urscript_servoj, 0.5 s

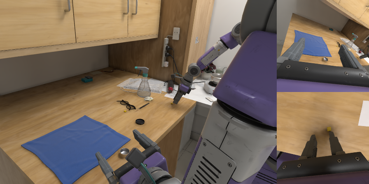R joints 37 52 20 96 122 -20 -1, 529 -305 791, 32 13 -94, 38 -93 0, 36. L joints 66 32 -4 122 88 81 22, 365 412 980, 93 -36 -7, -33 -91 26, 94. Torso joints 229. Camera 134 676 1279, 53 -75 -40, -81 -59 4
servoj([0.6545, 0.9053, 0.3411, 1.6712, 2.1340, -0.3494, -0.0198]) # right
rq_move(159) # right
servoj([1.1489, 0.5518, -0.0713, 2.1373, 1.5366, 1.4181, 0.3901]) # left
rq_move(0) # left
set_torso([0.229])

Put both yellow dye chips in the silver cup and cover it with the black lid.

servoj([0.6586, 0.9392, 0.3626, 1.6117, 2.1492, -0.3819, -0.0423]) # right
